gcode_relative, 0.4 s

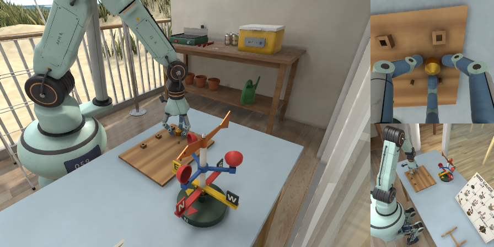R 285 290 790, 0 0 -100, 59 81 0, 38, tips 0 -27 146, 23 14 146, -23 14 146. Base. Camera 758 -238 1240, -55 66 -51, 78 63 -2

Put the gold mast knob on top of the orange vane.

G91 G1 X0.0 Y0.0 Z0.0 A0.0 B0.0 C0.0 S24.4
M100 (thumb) 0.0 3.9 0.0
M100 (index) -3.4 -1.5 0.0
M100 (middle) 1.9 -1.2 0.0
